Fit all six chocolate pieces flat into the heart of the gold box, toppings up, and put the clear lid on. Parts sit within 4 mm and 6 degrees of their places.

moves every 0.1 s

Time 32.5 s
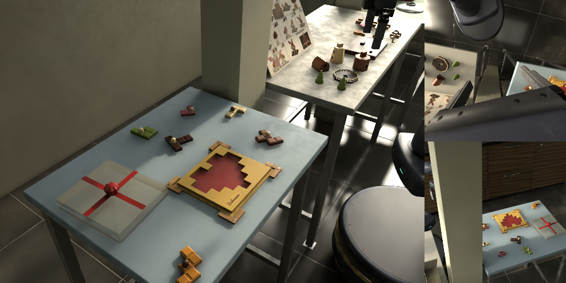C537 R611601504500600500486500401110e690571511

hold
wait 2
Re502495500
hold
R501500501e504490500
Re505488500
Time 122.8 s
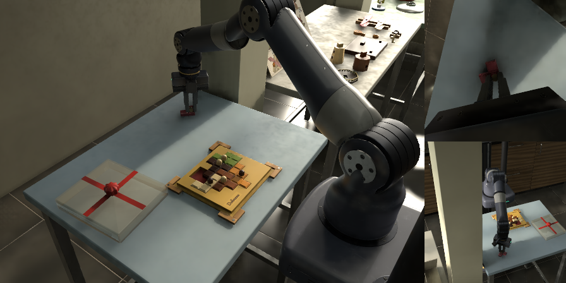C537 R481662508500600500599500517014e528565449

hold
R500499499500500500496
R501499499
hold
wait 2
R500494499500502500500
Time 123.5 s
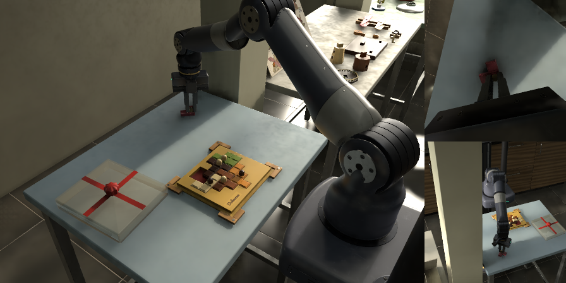C537 R481662508500600500599500517013e528565449

R500488499500504500500
R501480500500506500500
R501475499500509500500
R502476492500513500500
R501481486500516500500
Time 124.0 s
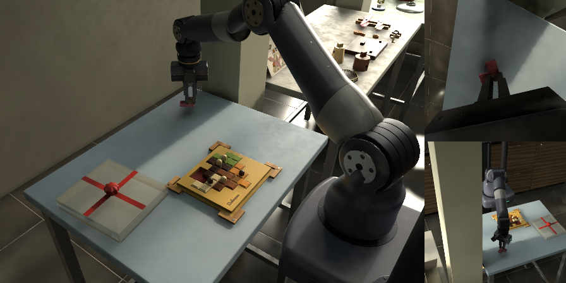C537 R481653507500600500600500505013e529559446

R502490481500517500500
R502496478500518500500
R503499477500518500500
R503499477500518500500
R503499477499518500500
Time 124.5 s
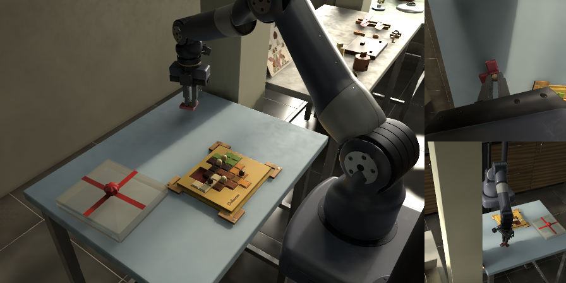C537 R482650495500600500595500469013e531551439

R503499476499518500500
R502499476500518500500
R502499477500518500500
R503499477500518500500
R502499477500518500500
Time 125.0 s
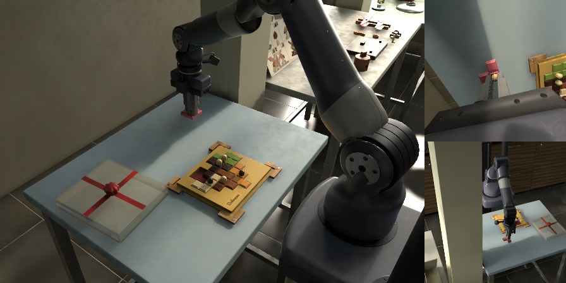C537 R483650484500600500581500441013e532545432

R502500476500518500500
R503499477500518500500
R502499477500518500500
R502499477499518500500
R502499476499518500500
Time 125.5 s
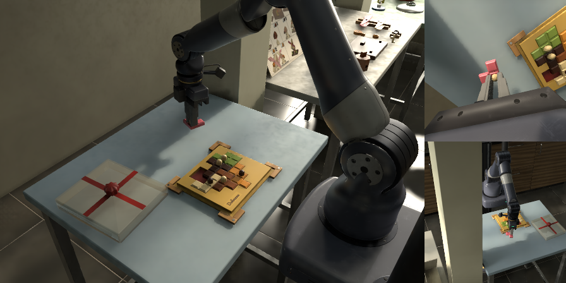C537 R484650470500600500553500415013e534540425

R503499476500518500500
R503499477500518500500
R503499477500518500500
R503499477500518500500
R503499476500518500500
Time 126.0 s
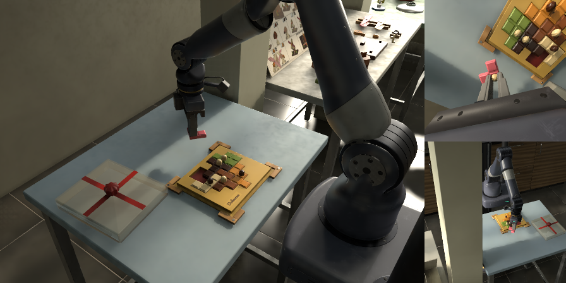C537 R485650458500600500521500402013e535535418

R503500477499518500500
R502500477499518500500
R502499477500518500500
R503498477500518500500
R503499477500518500500
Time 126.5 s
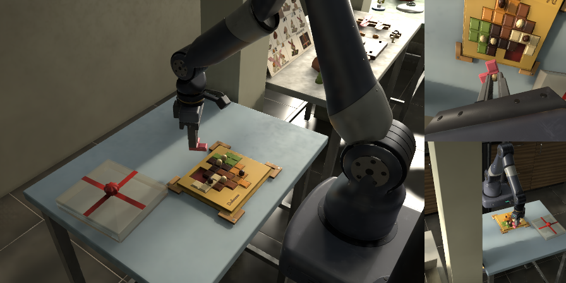C537 R486650445500600500487500401013e537532412

R503499477500518500500
R503499477500518500500
R503499477499518500500
R502501478499517501500
R502504479500516500500
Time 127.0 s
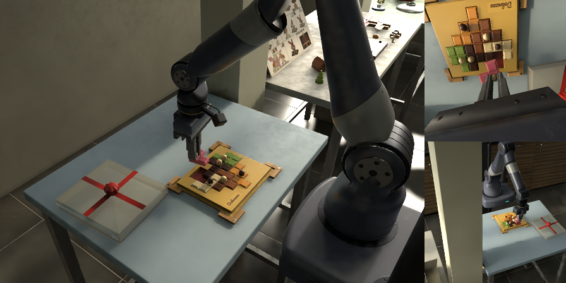C537 R487650432500600500455500411013e539529406

R502510486500513500500
R501517493500508500500
R501516498500504500500
R501510500500502500500
hold
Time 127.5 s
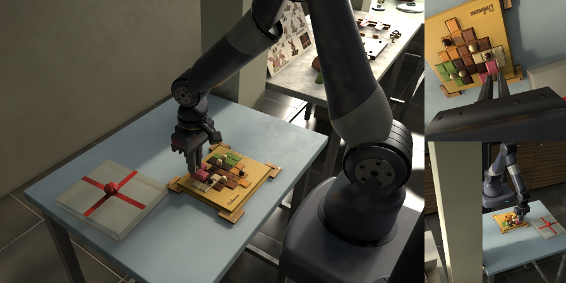C537 R487656428500600500442500418013e535531406

hold
hold
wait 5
R500500500
R500501501
R500501502
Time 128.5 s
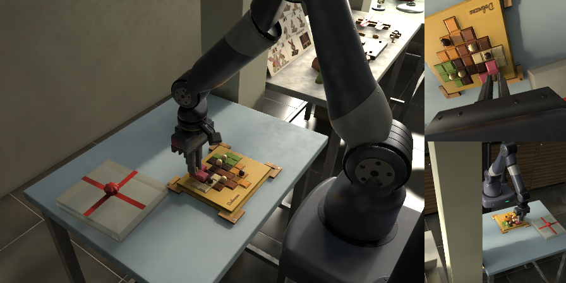C537 R487657429500600500442500418013e534532406

R500501503
R501501502
hold
R501500500
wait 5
R501500500
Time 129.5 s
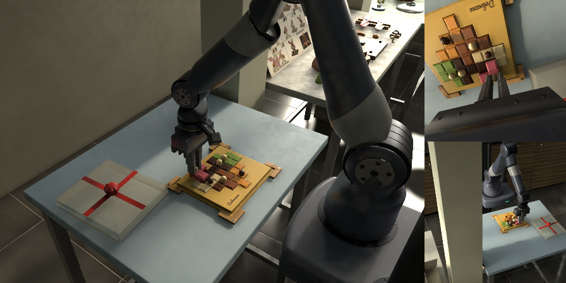C537 R487658429500600500442500418013e534532407

R502502500
R502503500
R501503500
R501503500
R501504500
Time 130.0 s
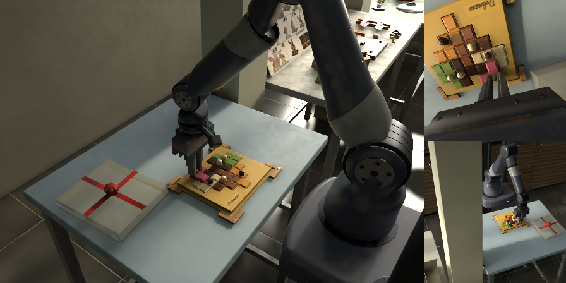C537 R487659429500600500442500418013e533533407

R500504500
R500504500
R501503500
hold
R501500500
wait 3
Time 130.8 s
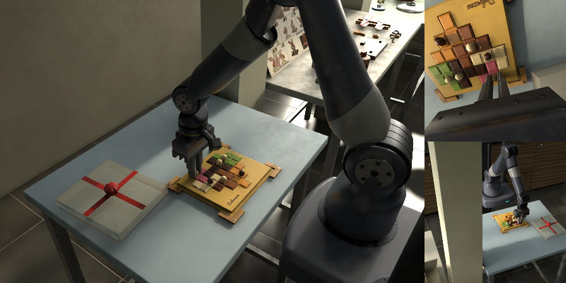C537 R487661429500600500442500418013e532534408

R500500500500500500519
hold
R501500500
hold
hold
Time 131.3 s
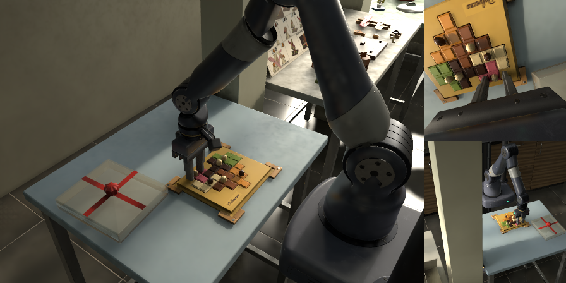C537 R487661429500600500442500418032e531534408

hold
R501497501
R501494500
R501488500
R501481500
R500476500
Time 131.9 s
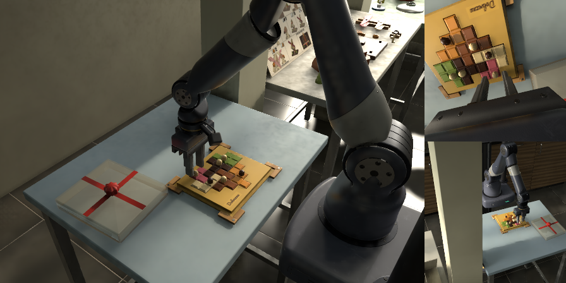C537 R487656429500600500442500418032e535531407

R501476500
R501481500
R501488501
R501494501
R501498500
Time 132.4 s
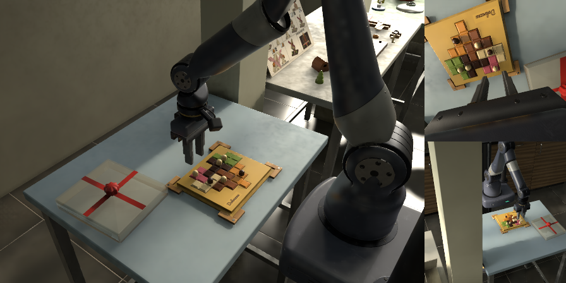C537 R487648429500600500442500418032e540528404

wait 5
R501500501
hold
hold
hold
R496499498500499500526
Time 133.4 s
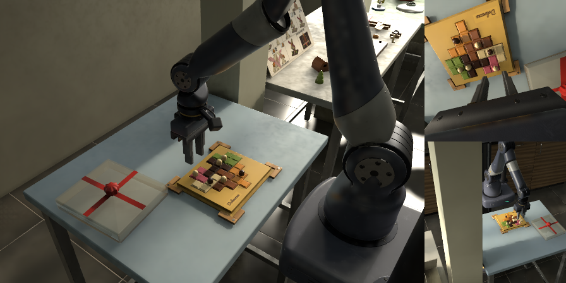C537 R487648430500600500442500418032e540528404

R491498496
R484497494
R478496491
R470494488500499501500
R463493486500498501500
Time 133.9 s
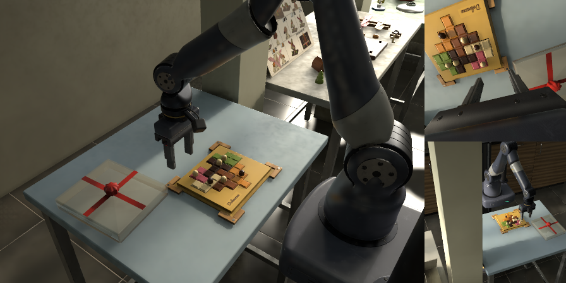C537 R477646425500600500443500418058e535530403

R460494484500498500500
R460496483500498500500
R462498483
R462499484499499501500
R462501484499498501500
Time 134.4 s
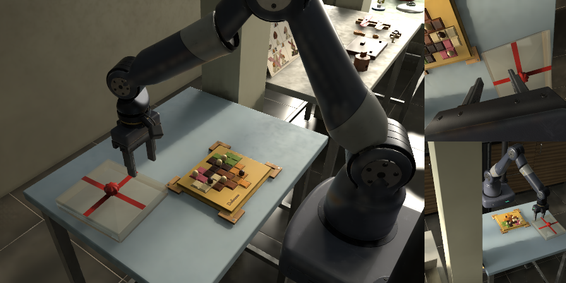C537 R455645416500600500446500416058e523538400

R463502484500498500500
R469501486
R477500489500499501500
R486500494
R492500497
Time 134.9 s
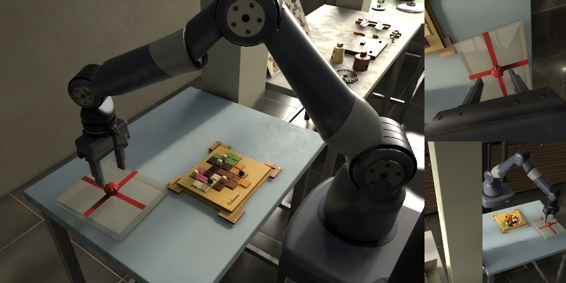C537 R440645409500600500448500415058e513546397

R497499499
hold
hold
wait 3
R502499501
hold
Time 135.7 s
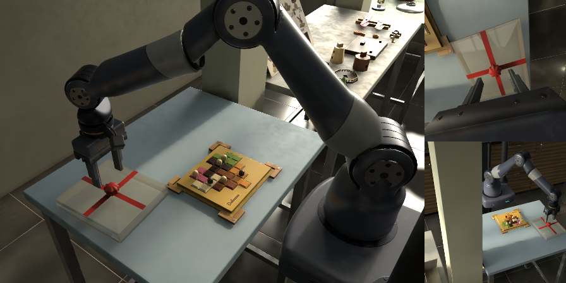C537 R439645409500600500448500415058e512546397

hold
hold
R501500500
R501502500
R501506501500499500500
R501509501
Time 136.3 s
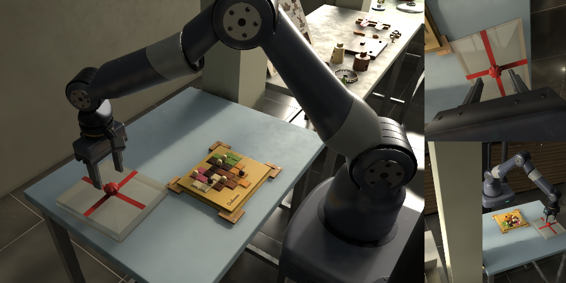C537 R439647409500600500449500414058e512547397

R501511501
R501512501
R501513501
R501513500
R501511500
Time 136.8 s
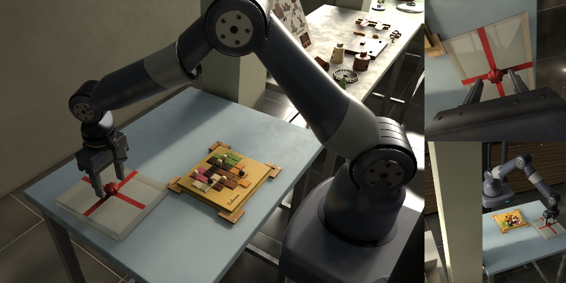C537 R438654410500600500449500414058e509550398

R501509500
R501505500
R502502500
R502500500
hold
hold
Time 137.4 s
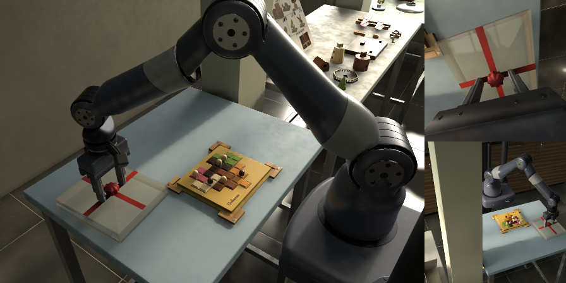C537 R438657409500600500449500414058e508551398

R501499500500500500492
hold
hold
R501499501500500500492
hold
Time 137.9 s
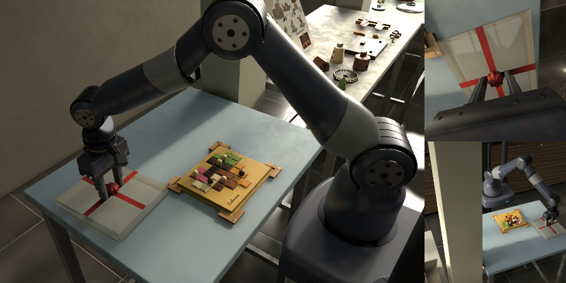C537 R438657410500600500449500414042e508551398

R501499500500500500492
hold
R502499500500500500492
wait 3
R501499501500500500492
hold
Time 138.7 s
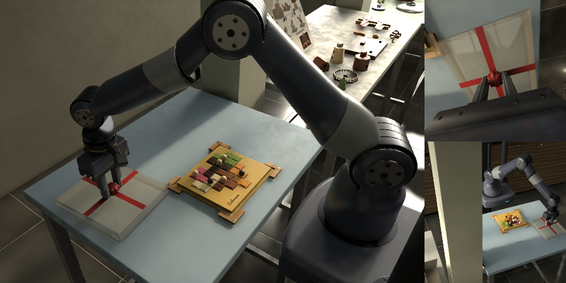C537 R438657410500600500449500414031e508551398

hold
hold
R501496500
R501493500
R501488500500499501500
R502483500500498501500
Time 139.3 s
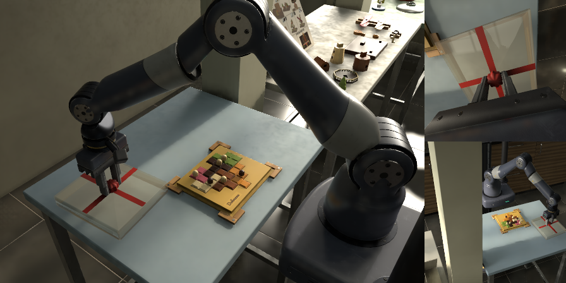C537 R438654409500600500449500414031e509550398

R503477501500498500500
R506475502500496500500
R513479504500492500500
R521487506500488500500
R524494507500485500500
